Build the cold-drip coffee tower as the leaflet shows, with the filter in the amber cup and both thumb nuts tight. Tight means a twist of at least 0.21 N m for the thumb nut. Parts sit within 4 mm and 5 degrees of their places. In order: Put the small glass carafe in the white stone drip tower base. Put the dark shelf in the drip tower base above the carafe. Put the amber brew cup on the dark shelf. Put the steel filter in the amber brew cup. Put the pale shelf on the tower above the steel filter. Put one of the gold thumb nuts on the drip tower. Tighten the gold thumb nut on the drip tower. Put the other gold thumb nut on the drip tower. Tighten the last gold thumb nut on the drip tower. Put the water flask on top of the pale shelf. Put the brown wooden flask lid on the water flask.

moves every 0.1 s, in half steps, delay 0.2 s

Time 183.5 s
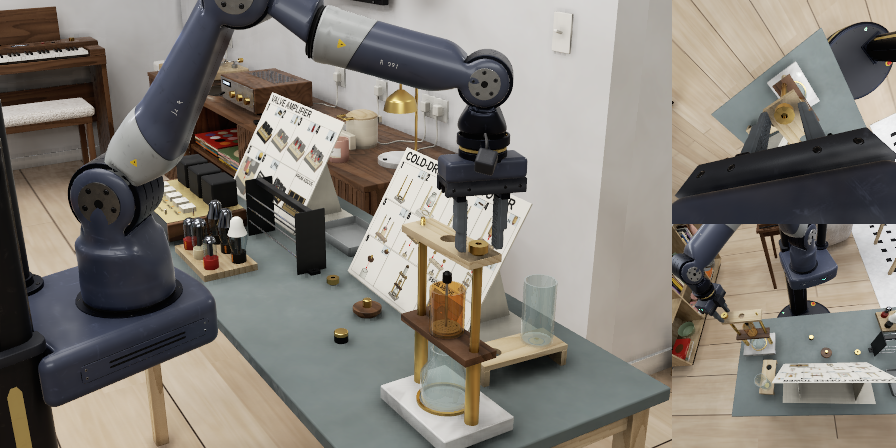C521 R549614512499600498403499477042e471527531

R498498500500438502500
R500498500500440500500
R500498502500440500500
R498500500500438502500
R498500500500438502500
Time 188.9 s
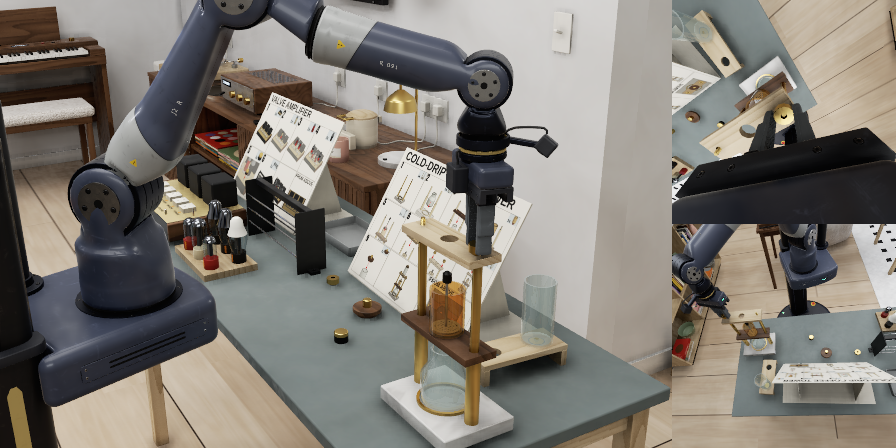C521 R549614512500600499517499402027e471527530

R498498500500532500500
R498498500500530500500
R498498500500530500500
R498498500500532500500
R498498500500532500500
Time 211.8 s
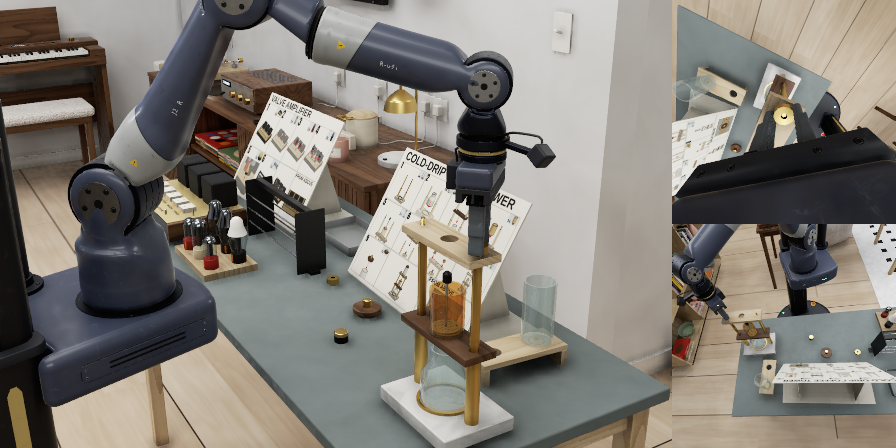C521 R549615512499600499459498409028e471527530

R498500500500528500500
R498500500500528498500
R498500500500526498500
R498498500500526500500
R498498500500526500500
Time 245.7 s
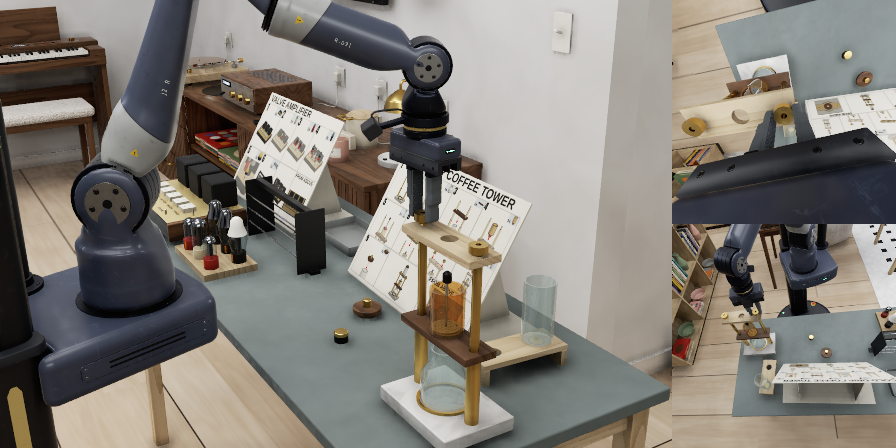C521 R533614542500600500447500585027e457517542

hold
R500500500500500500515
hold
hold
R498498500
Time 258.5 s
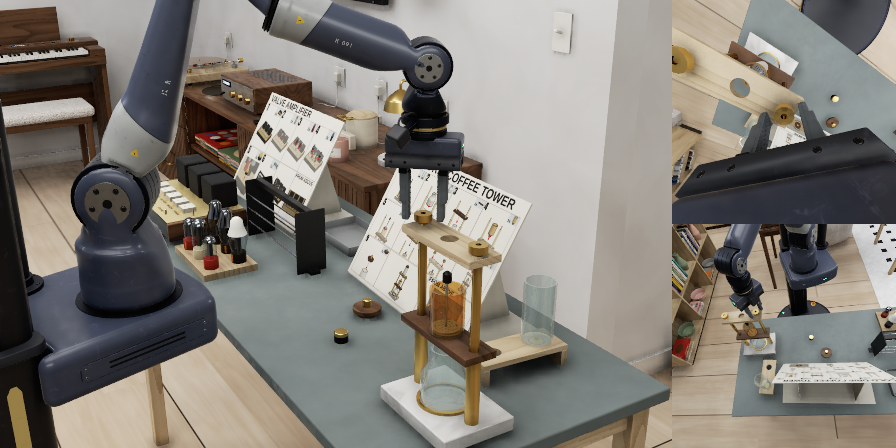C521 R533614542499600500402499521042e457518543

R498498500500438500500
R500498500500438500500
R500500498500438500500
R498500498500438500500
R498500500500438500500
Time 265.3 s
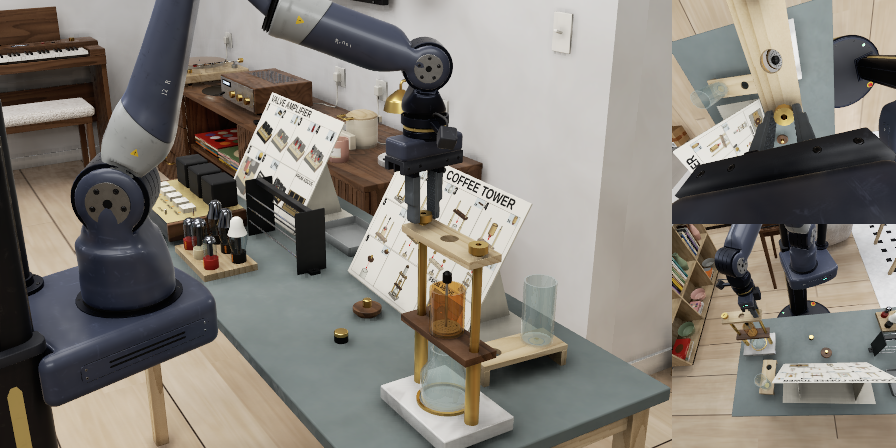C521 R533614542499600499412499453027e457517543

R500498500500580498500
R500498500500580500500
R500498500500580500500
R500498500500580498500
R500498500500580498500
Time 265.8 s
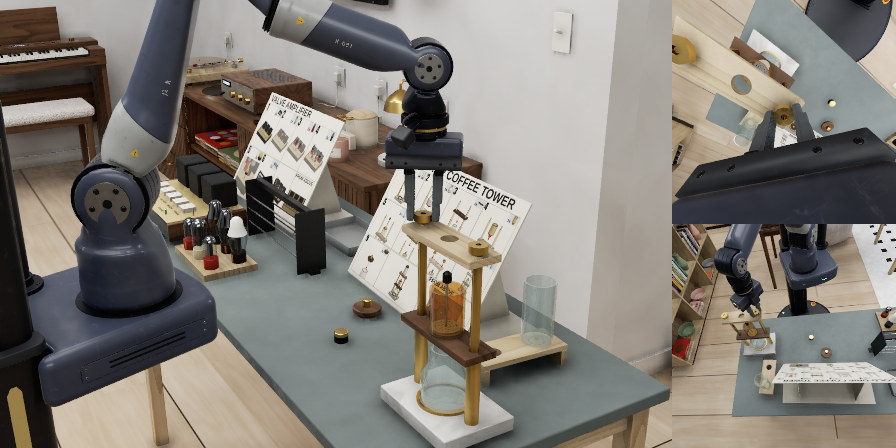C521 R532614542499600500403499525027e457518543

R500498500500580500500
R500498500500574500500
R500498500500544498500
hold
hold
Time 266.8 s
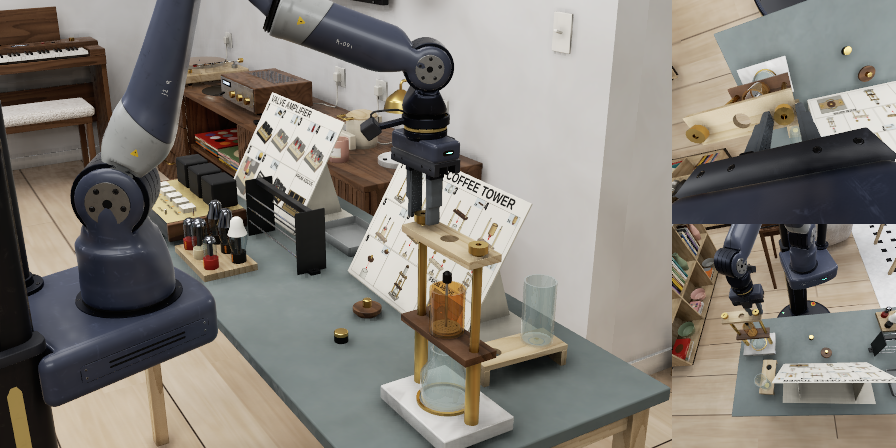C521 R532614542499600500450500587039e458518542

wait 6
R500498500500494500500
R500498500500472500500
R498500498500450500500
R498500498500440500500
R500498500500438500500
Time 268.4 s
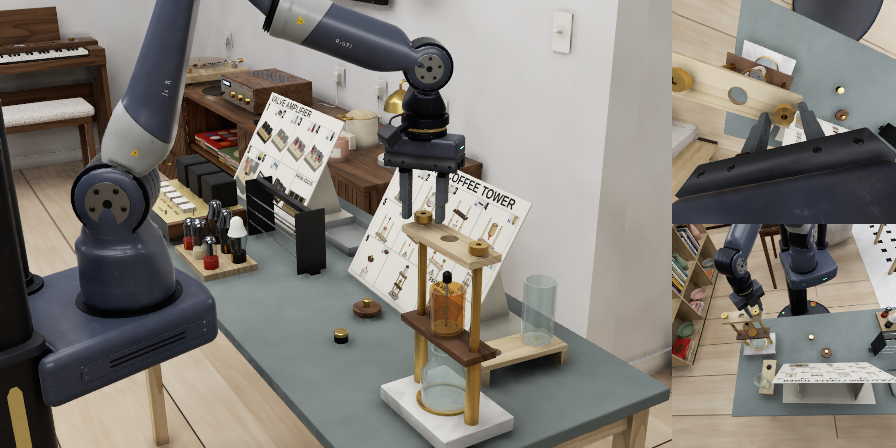C521 R532614542499600500407500538042e457518543

R500500500500440500500
R500500500500438500500
R498500500500438500500
R498498498500438500500
R498498498500438500500
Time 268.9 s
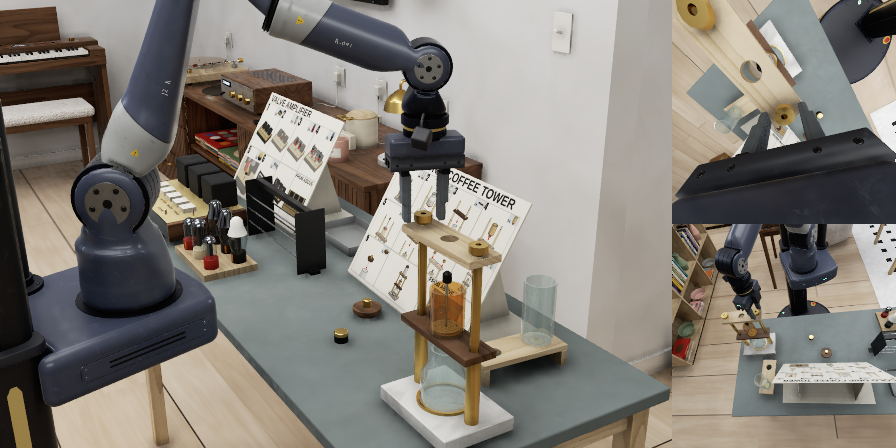C521 R533614542500600499402500481042e457518543

R500500500500438500500
R500500500500438500500
R500500500498438500500
R498498500498438500500
R498498500500438500500
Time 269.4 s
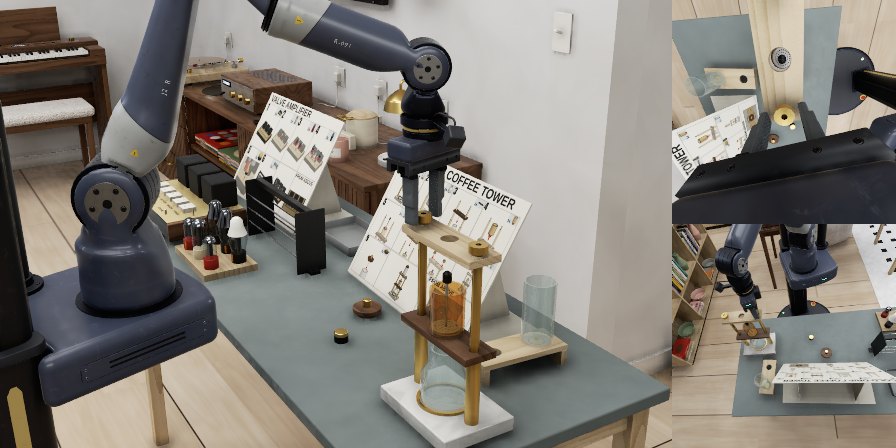C521 R533614542500600499429500430042e457517543

R498500498500438500500
R500500498500438500500
R500500500500438500500
R500498500500438500500
R500498500500438500500
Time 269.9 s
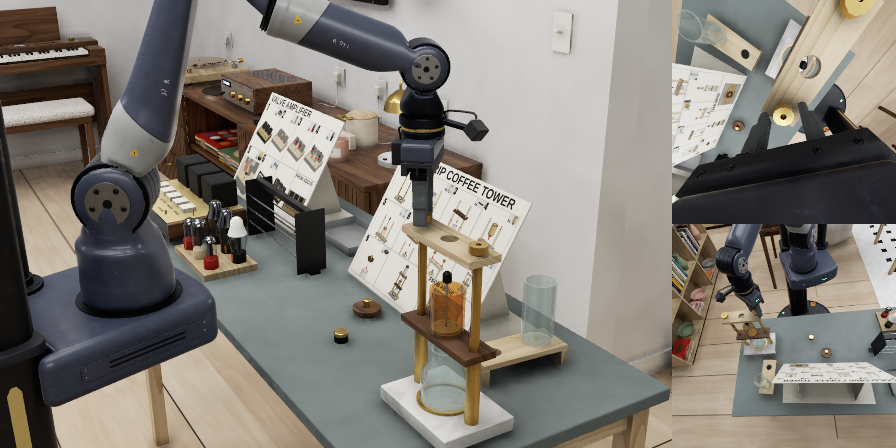C521 R533614542501600499479499402042e457517543

R500498500500440500500
R498500500500438500500
R498500500500444500500
R498500500500466500500
hold
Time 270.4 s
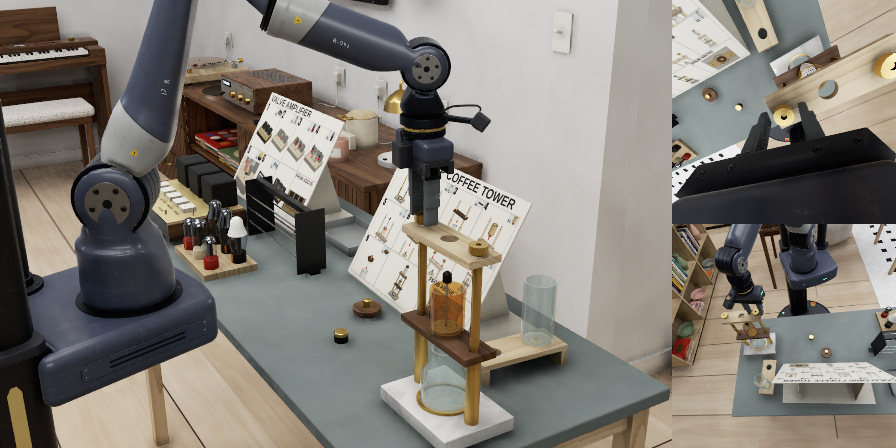C521 R533614542501600499536499407042e457517542

hold
R500498500500500500500
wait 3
R500500500500500500496
hold
R498500500500500500496
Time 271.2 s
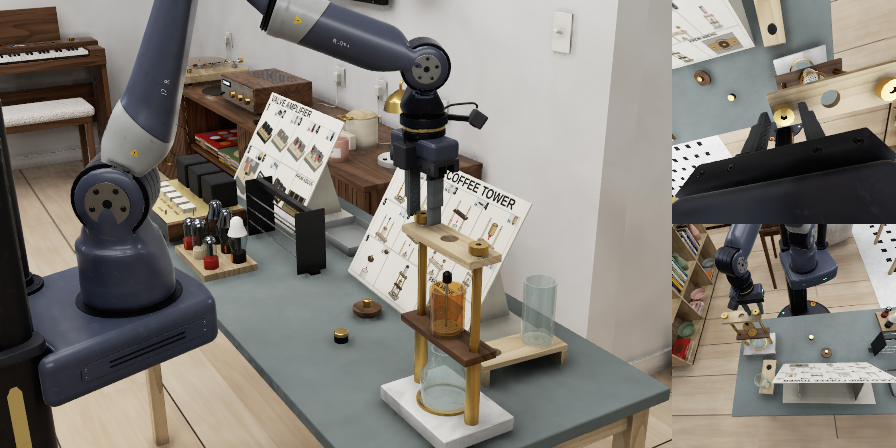C521 R533614542501600500550499413042e457517542

hold
R498498498500500500496
hold
R500500500500500500496
hold
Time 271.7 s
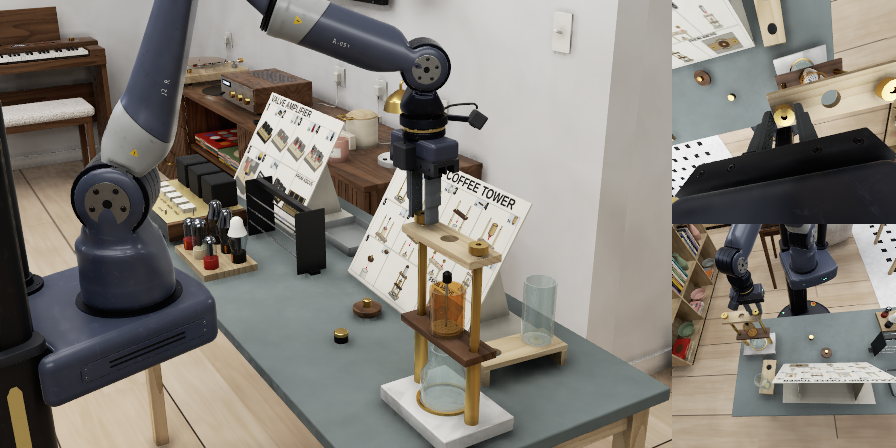C521 R533614542501600500550499413030e457517542

R500500500500500500496
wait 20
R500498500500508500500
R500498500500536500500
R500500500500566498500
R500500500500578498500
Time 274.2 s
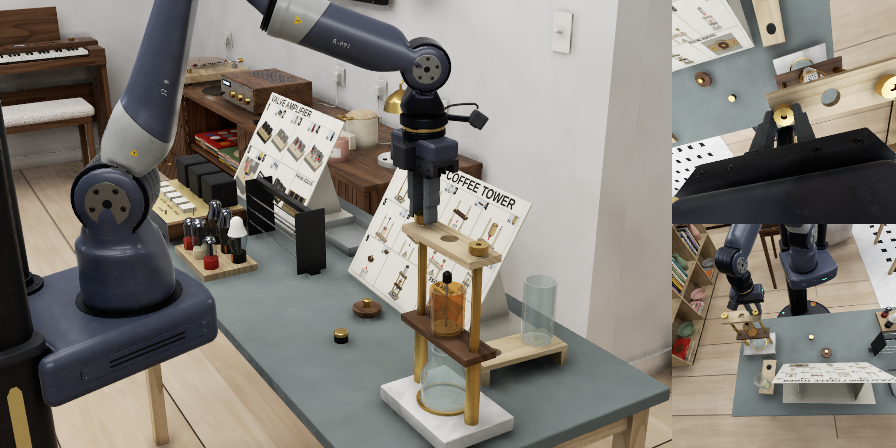C521 R533614542501600500545499411027e457517542

R500500500500578500500
R498500500500578500500
R498500500500580500500
R498500500500580500500
R498500500500580500500
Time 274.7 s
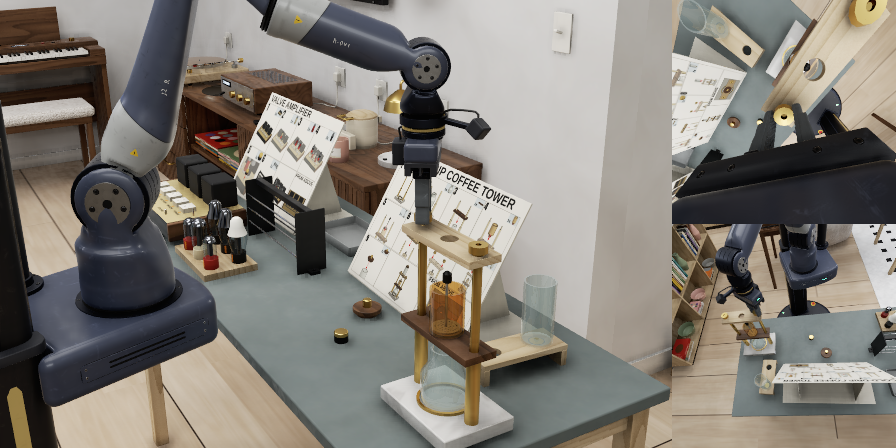C521 R533614542501600499475499403027e457517543

R498500500500580500500
R498500500500580500500
R498500500500580500500
R498500500500580498500
R498500500500580498500
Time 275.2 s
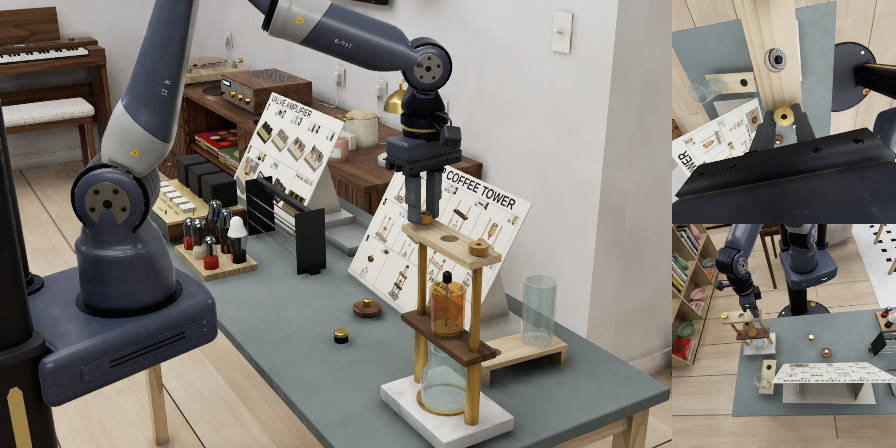C521 R533614542500600499416499446027e457517543

R498500500502580500500
R500498500502580500500
R500498500500578500500
R500498500500580498500
R500498500500582498500
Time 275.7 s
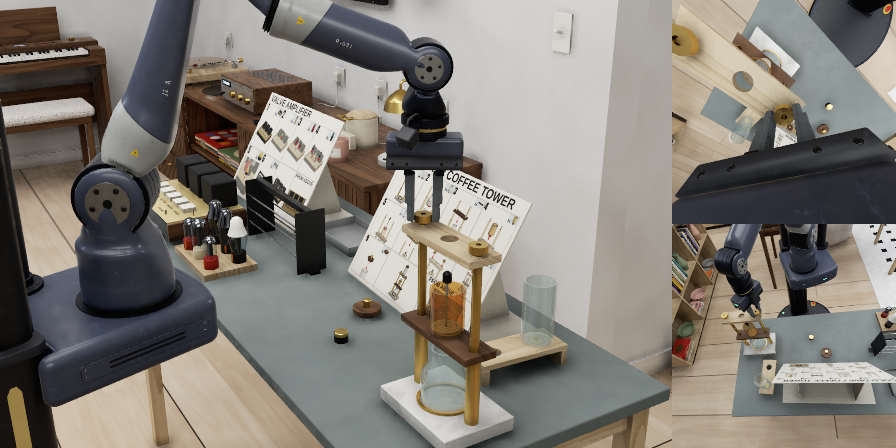C521 R532614542499600499402499518027e457518543

R500500500500580500500
R500500500500578500500
R500498500500572498500
R500498500500546498500
hold
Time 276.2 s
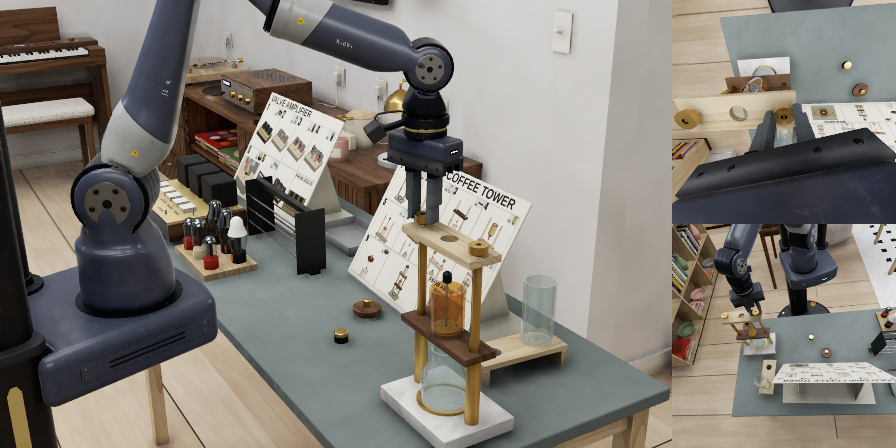C521 R532614542499600500440500580027e458518543

hold
R498500500500500500515
hold
hold
hold
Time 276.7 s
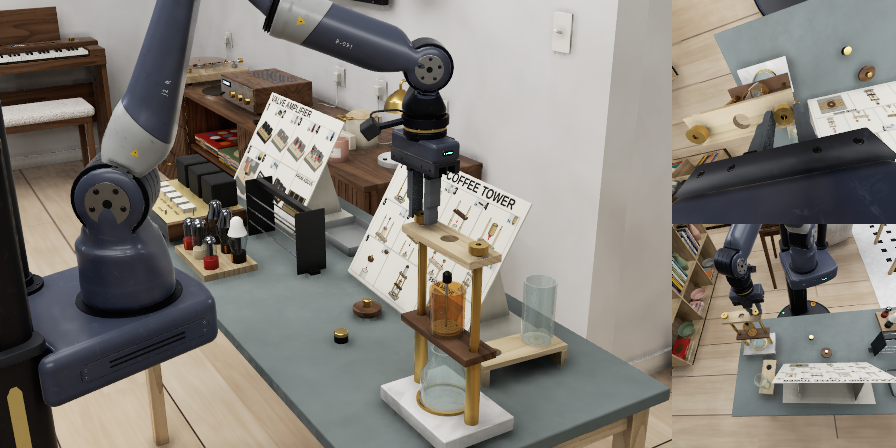C521 R532615542499600500451500587033e458518542

hold
hold
R500498500
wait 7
R498500498500494500500
R498500498500472500500
R498498500500450500500
R500498500500440500500
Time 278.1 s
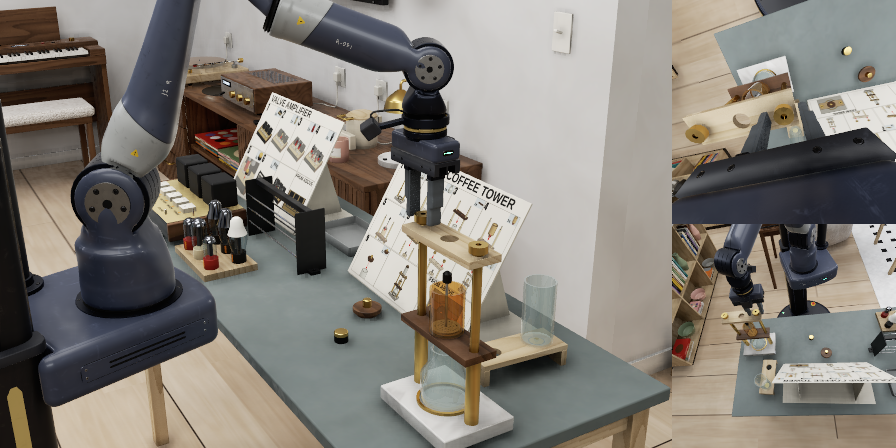C521 R532615542499600500449500586042e458518542

R500500500500438500500
R500500498500438500500
R498500498500438500500
R498498500500438500500
R498498500500438500500
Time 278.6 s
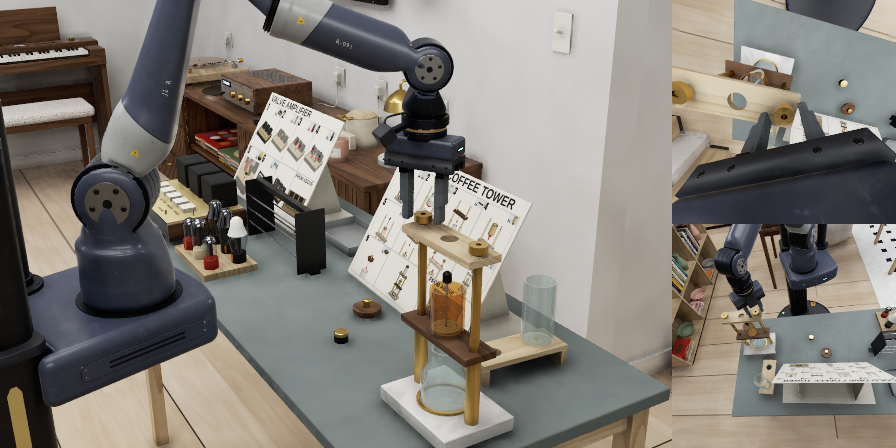C521 R532615542499600500413500549042e458518543

R498500500500438500500
R500500500500440500500
R500498500500440500500
R498498500500438500500
R498500500500438500500
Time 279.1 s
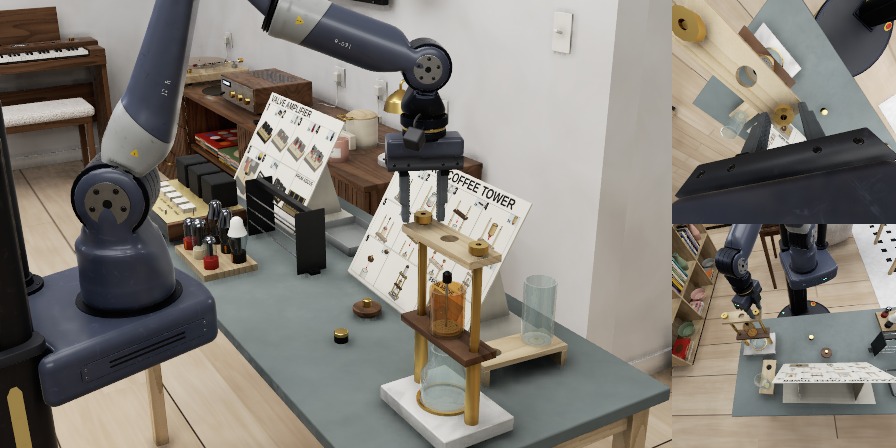C521 R533615542500600499400500492042e457517543

R500500500500440500500
R500500500500438500500
R500498500500438500500
R498498500500438500500
R498500500500438500500
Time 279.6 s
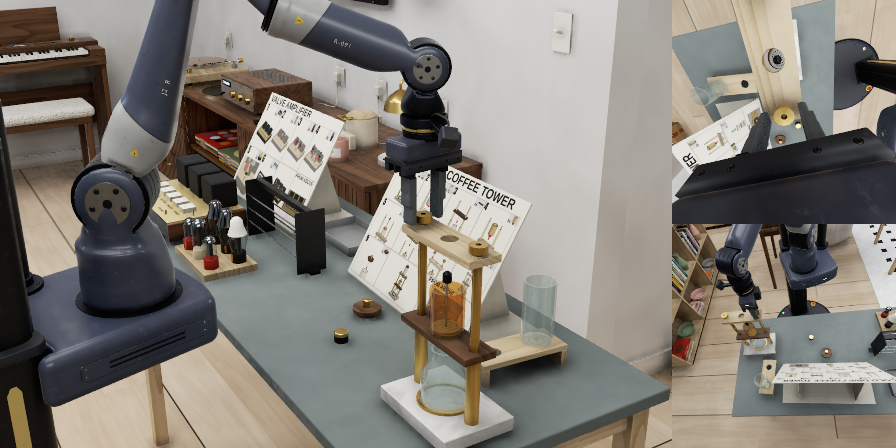C521 R533615542500600499421500438042e457517543

R500500500498438500500
R500500500498438500500
R500498500500440500500
R500498498500438500500
R500498498500438500500
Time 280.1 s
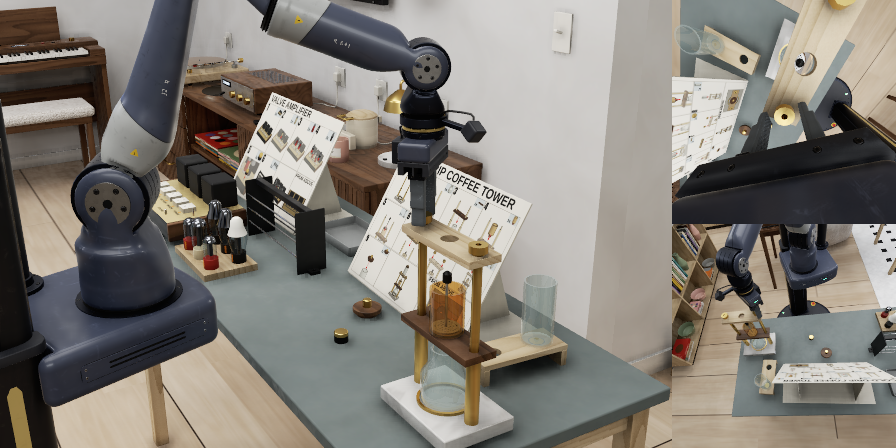C521 R533615542501600498468499405042e457517543

R498500500500440500500
R498500500500438500500
R500500500500438500500
R500500500500444500500
R498500500500466500500
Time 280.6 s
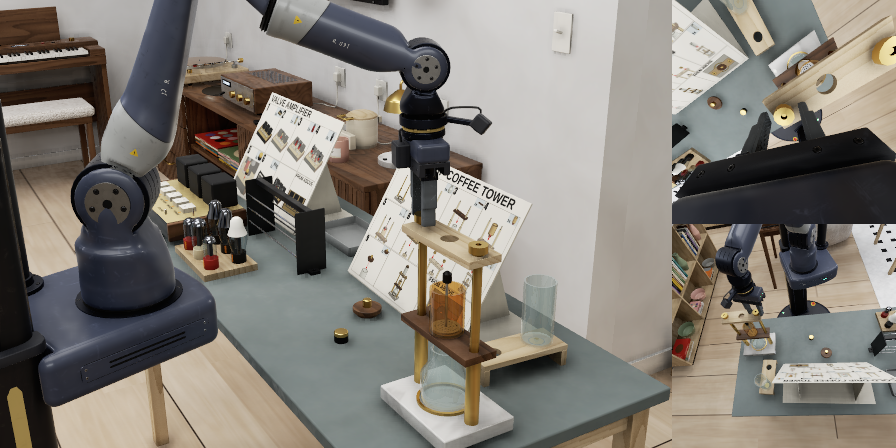C521 R533614542501600499525499403042e457517543

hold
R498498498500498500500
hold
hold
hold
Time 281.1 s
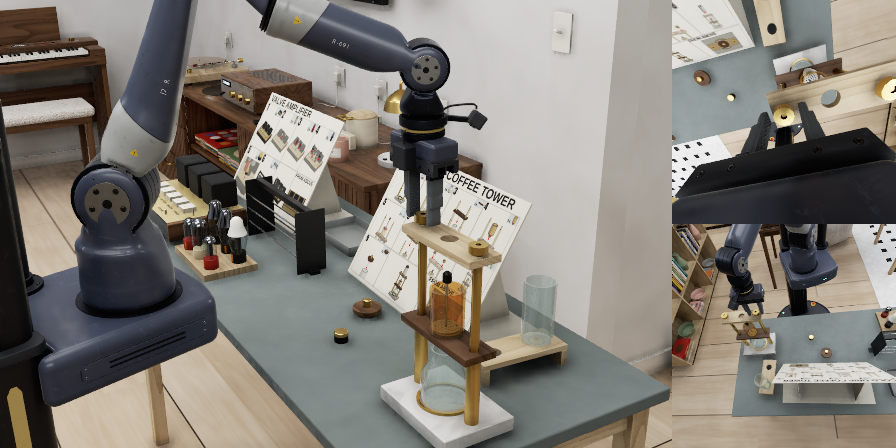C521 R533614542501600500550499413042e457517542

hold
R500500500500500500496
hold
R500498500500500500496
R498498500
R498500500500500500496
hold
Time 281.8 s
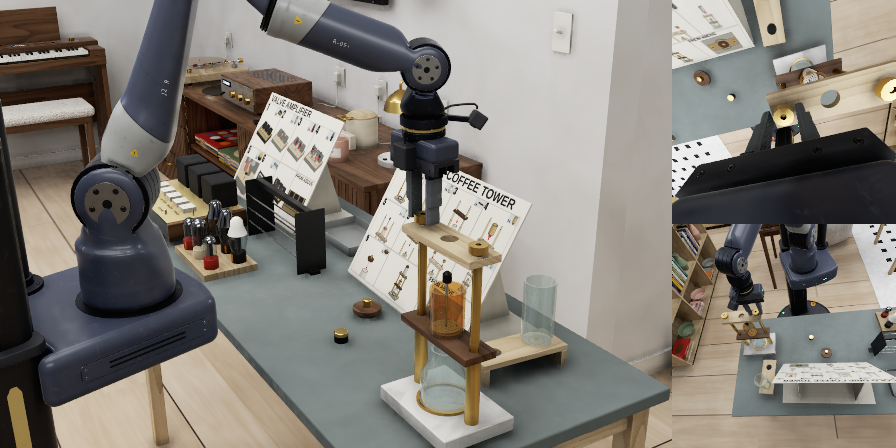C521 R533614542501600500550499413034e457517542

R500500500500500500496
hold
R500498500500500500496
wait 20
R498498498500508498500
R498498498500538498500
R498498498500566500500
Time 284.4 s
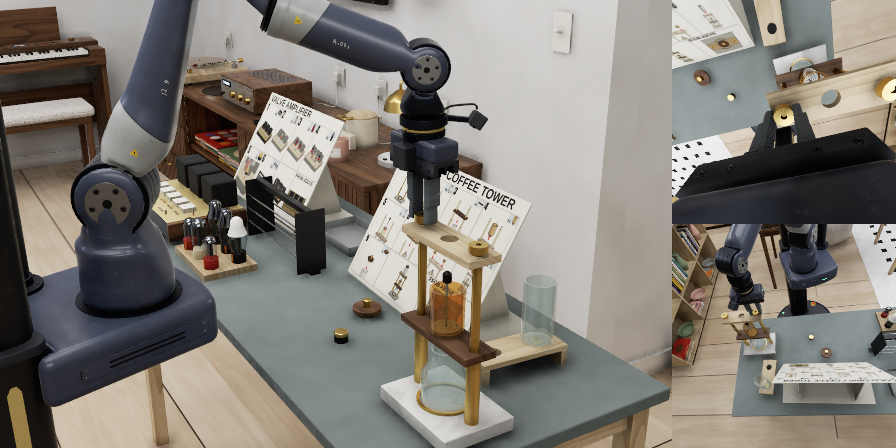C521 R533615542501600500550499413027e457517542

R498498498500578500500
R498498500500580500500
R498498500500578500500
R498498500500580500500
R500498500500580500500
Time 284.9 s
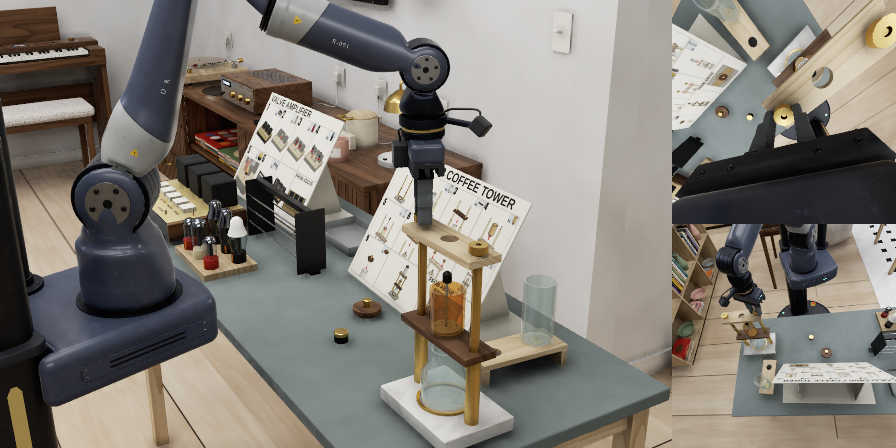C521 R533615542501600499496499400027e457517543

R500498500502580500500
R500498500502578500500
R498498498500580500500
R498498498500582498500
R498498500500580498500
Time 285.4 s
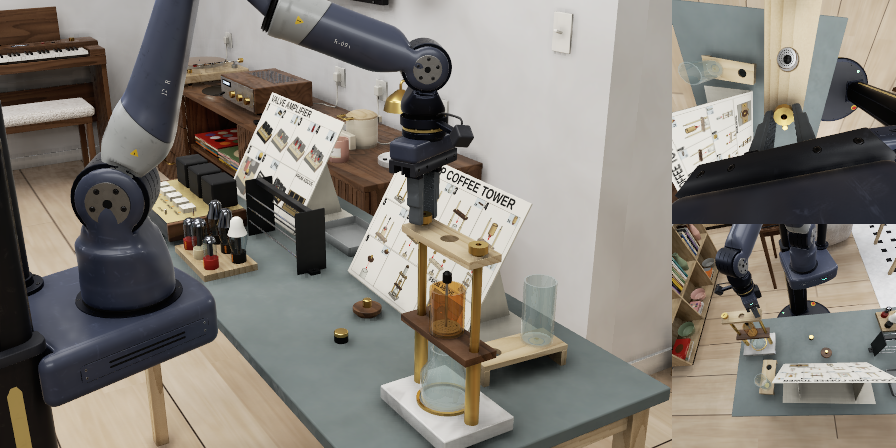C521 R533615542500600499430499429027e457517543

R498498500500578500500
R498498500500580500500
R498498500500582500500
R498498500500580500500
R498498500500580498500
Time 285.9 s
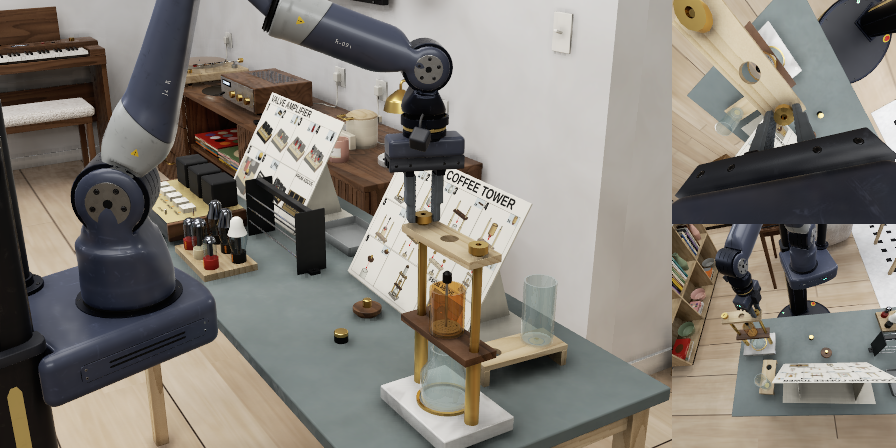C521 R533615542499600499400499496027e457518543

R498498500500578498500
R498498500500580500500
R498498500500580500500
R498498500500572500500
R498498500500544500500
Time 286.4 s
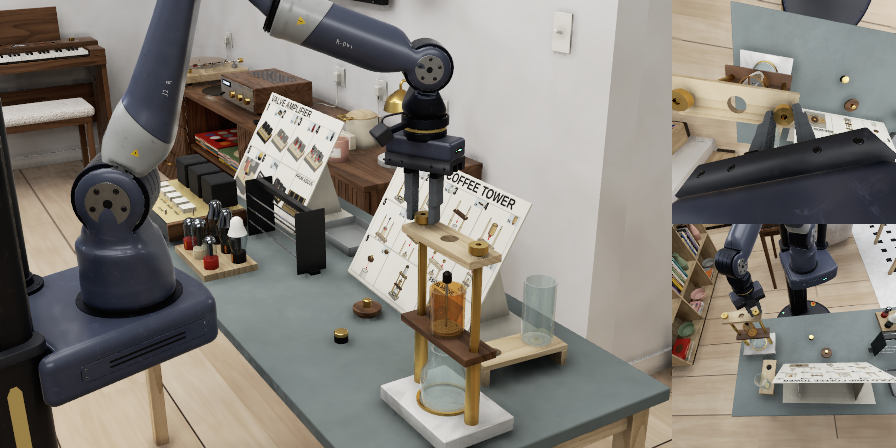C521 R532615542499600499424500565027e458518543

R498498500500516498500
hold
R498498500500500500500
hold
hold
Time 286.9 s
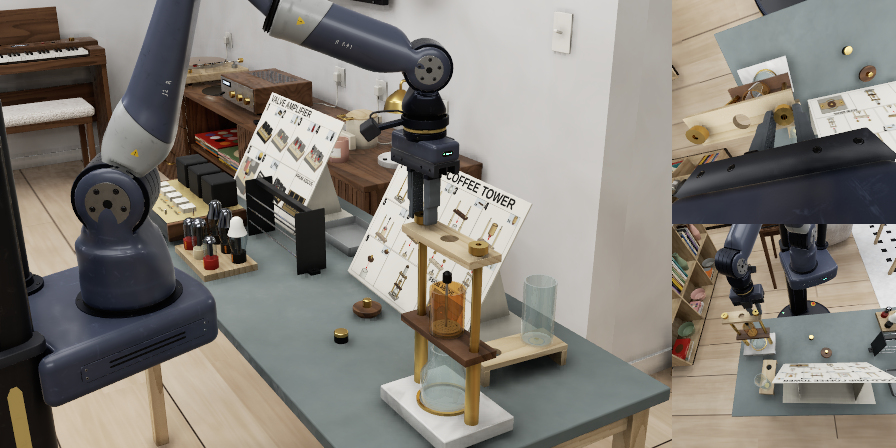C521 R532615542500600500451500587027e457518543

R498498500500500500515
hold
hold
hold
hold
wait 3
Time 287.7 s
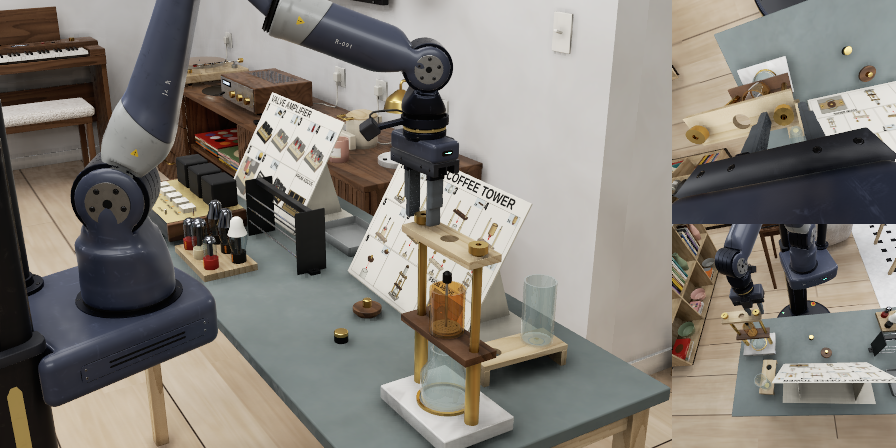C521 R532615542499600500451500587042e457518543

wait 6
R500500500500494500500
R500500500500472500500
R500500500500450500500
R498500498500440500500
R498498498500438500500
R498498498500436500500
R500498500500438500500
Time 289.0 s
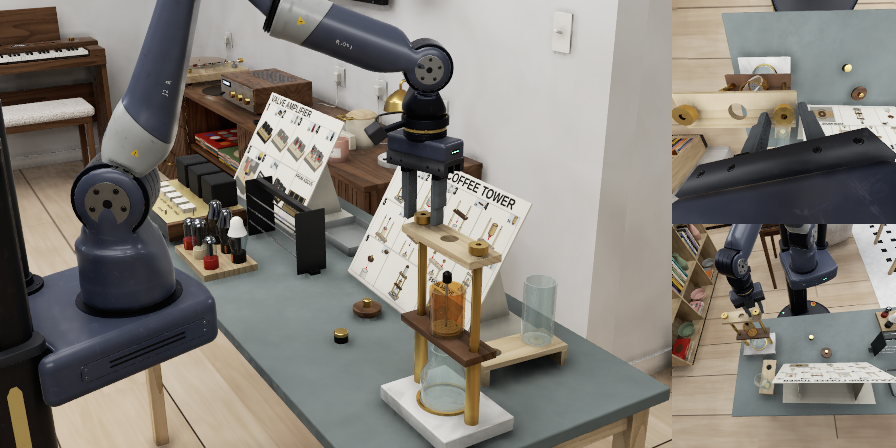C521 R532615542499600500426500568042e458518543

R500500500500438500500
R500500500500440500500
R498500500500438500500
R498498500500438500500
R498498500500438500500
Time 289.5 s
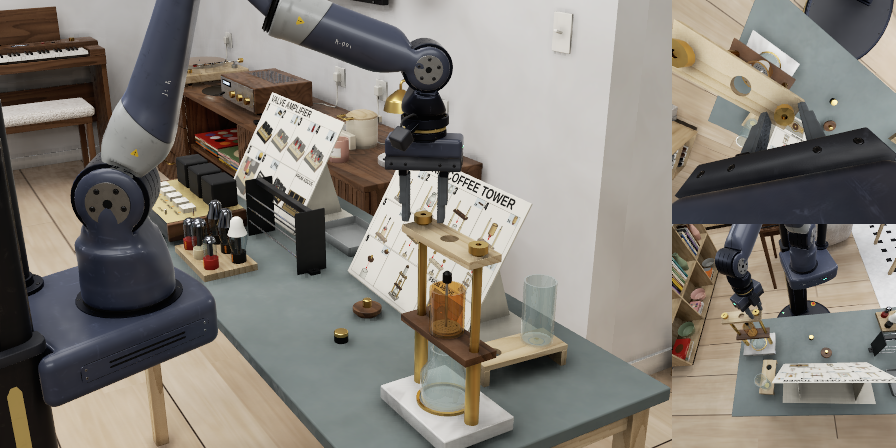C521 R533615542500600499401500515042e457518543

R500500500500438500500
R500500500500438500500
R500500500500438500500
R498498500500438500500
R498498498500438500500
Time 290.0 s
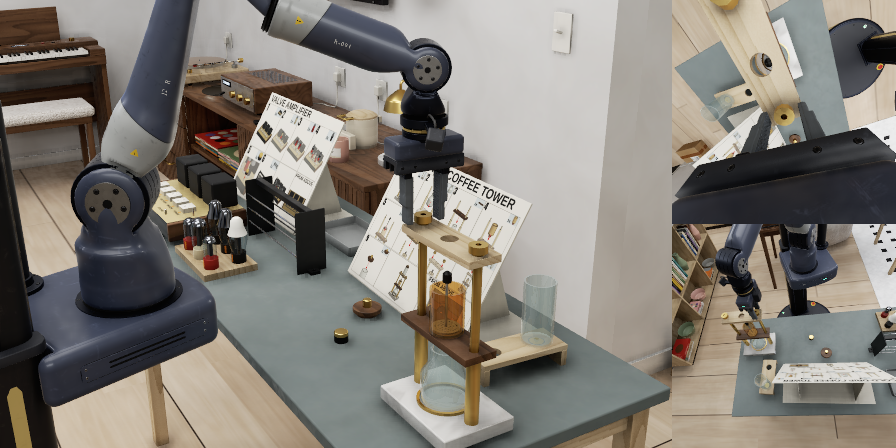C521 R533615542500600499409500458042e457517543

R500498498500438500500
R500500500500440500500
R500500500500438500500
R498500500500438500500
R498500500500438500500
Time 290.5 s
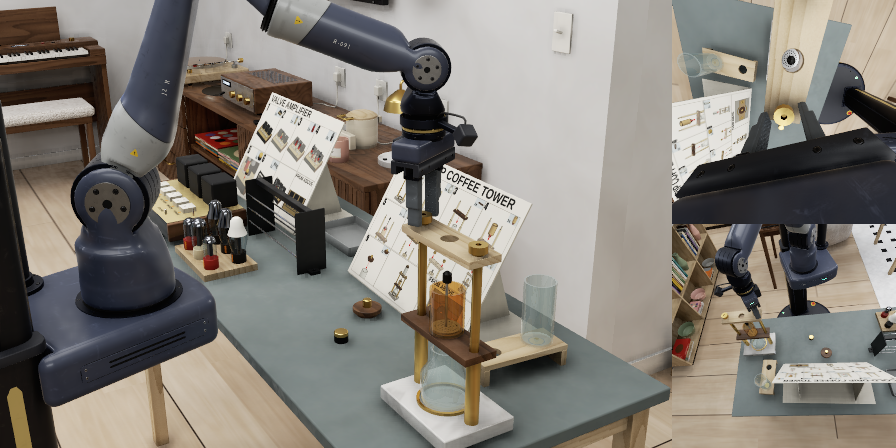C521 R533615542501600499447500416042e457517542

R498498500500438500500
R500498500500440500500
R500500500500440500500
R500500500498438500500
R498498500498438500500
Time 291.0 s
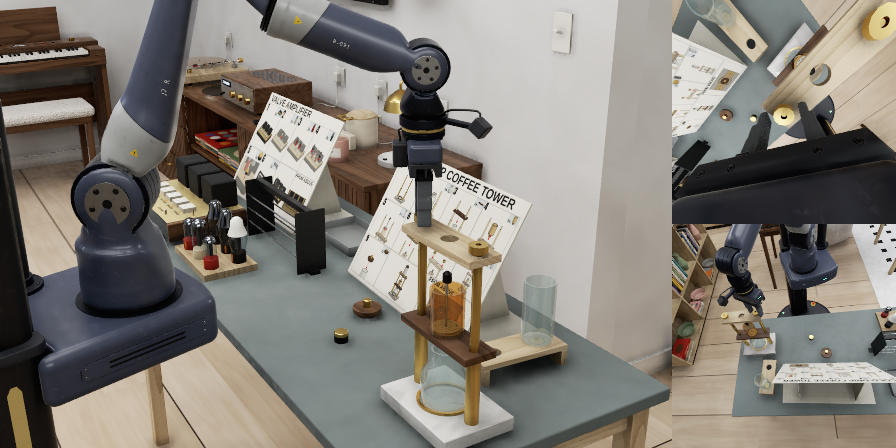C521 R533615542501600500502500400042e457517542

R498498500500446500500
R498500500500468500500
hold
R500500500
hold
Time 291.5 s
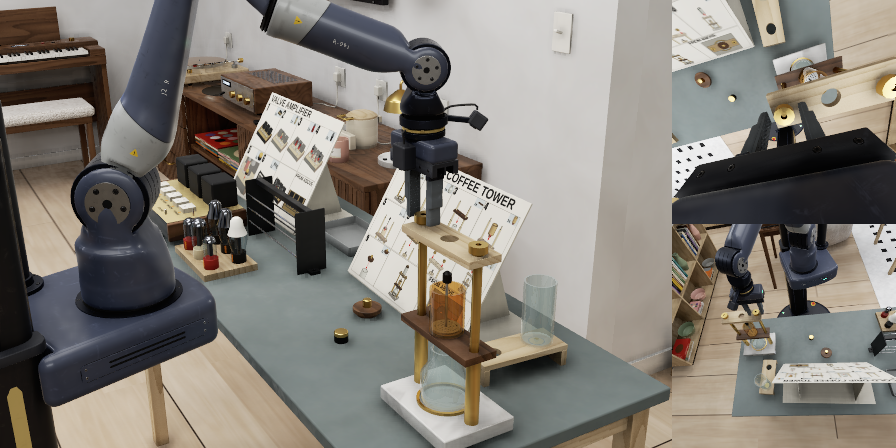C521 R533615542501600500549499413042e457517542

hold
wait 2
R500498498500500500496
hold
R498500500500500500496
hold
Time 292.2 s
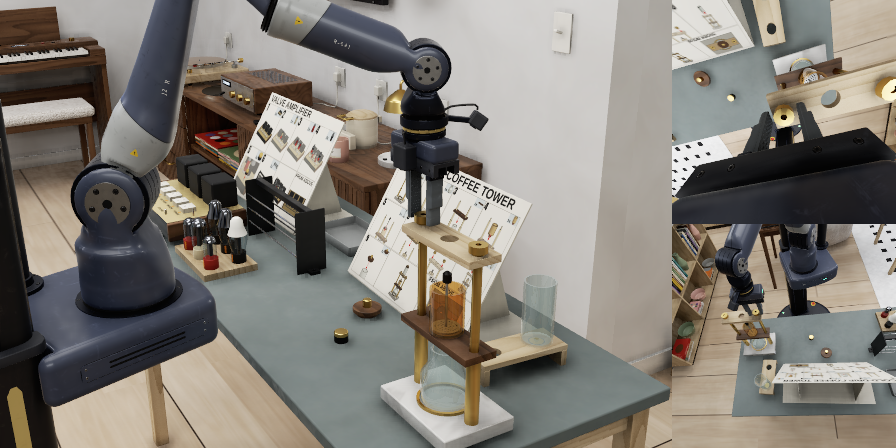C521 R533615542501600499549499413038e457517542

R498498500500500500496
hold
R500498500502500500496
R500500500
R500500500500500498496
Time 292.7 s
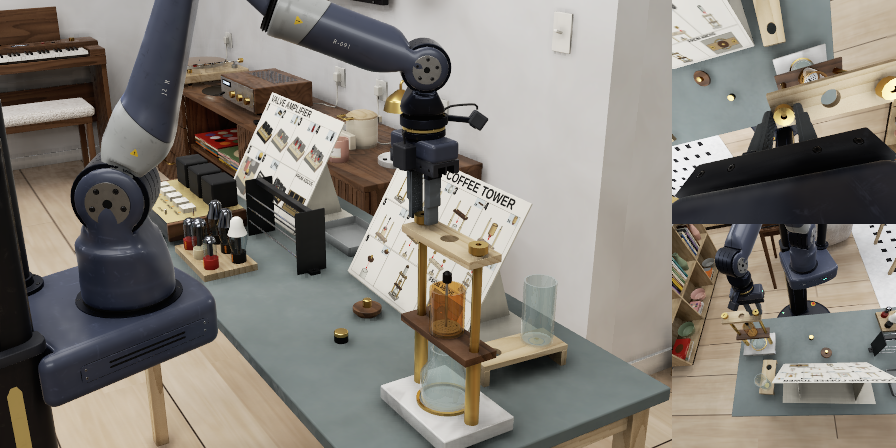C521 R533615542501600499549499413027e457517542

hold
hold
R500500500500500500500
hold
hold
hold
hold
hold
hold
hold
hold
R498500500
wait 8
R498500500500508500500
R498500500500536500500
R500500498500564500500
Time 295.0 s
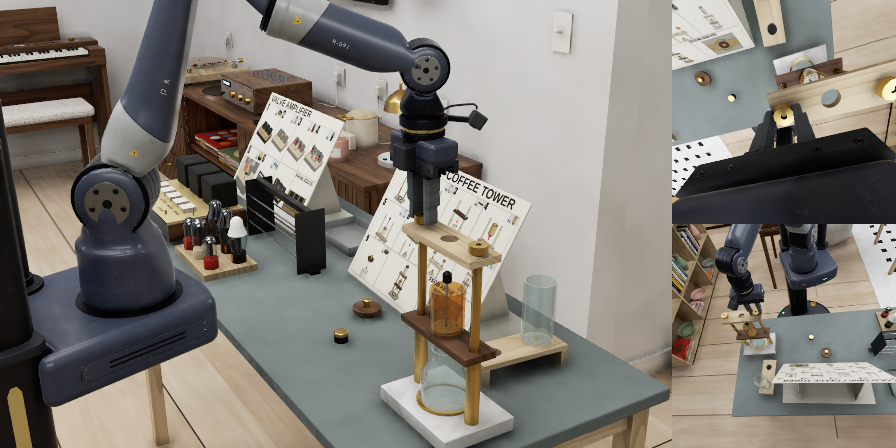C521 R533615542501600500549499413027e457517542

R500500498500578500500
R500500500500580500500
R500500500500578500500
R500500500500578500500
R500500500502580500500
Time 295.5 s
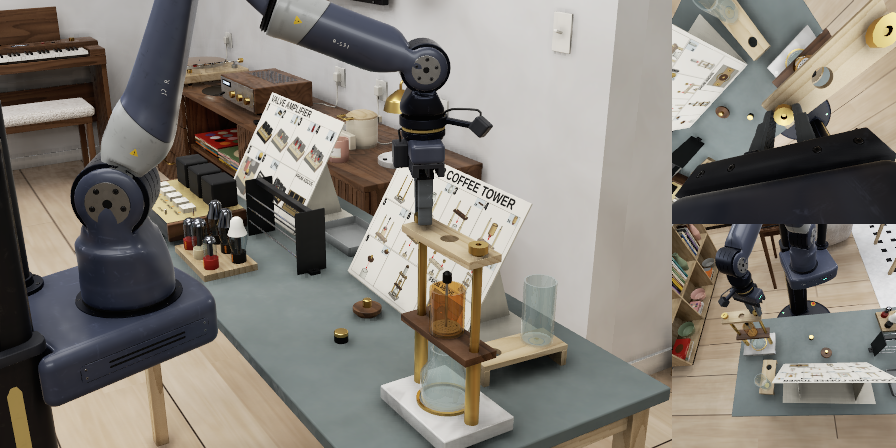C521 R533615542501600499496499400027e457517542

R500500500502580500500
R500500500500580500500
R500500500500580498500
R498498500500580498500
R498498500500580498500
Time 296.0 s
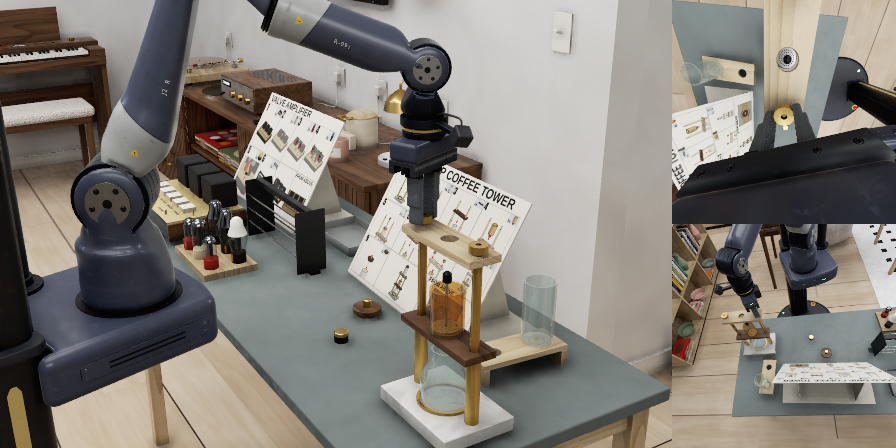C521 R533615542500600499429499429027e457517543

R498498500500580500500
R500498500502578500500
R500498500502580498500
R500498500500582498500
R500498500500580500500
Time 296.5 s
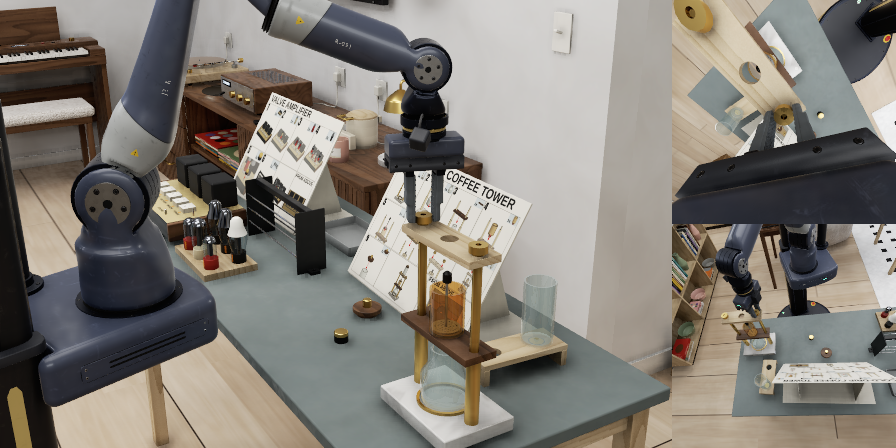C521 R533615542500600499400500496027e457518543

R500500500500580500500
R498500498500580498500
R498500498500578498500
R498500498500572500500
R498498500500544500500
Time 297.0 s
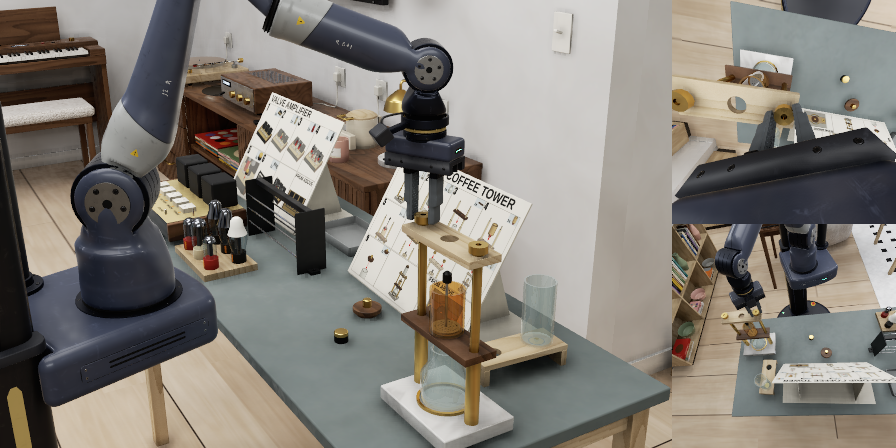C521 R532615542500600499424500565027e457518543

hold
R498498498500502500500
hold
R498498498500500500515
hold
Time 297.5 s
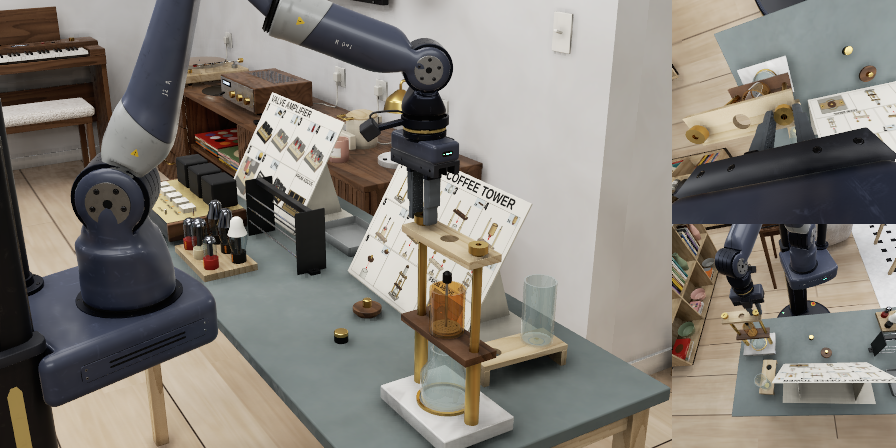C521 R532615542500600500450500587027e457518543

R500500500
hold
hold
hold
hold
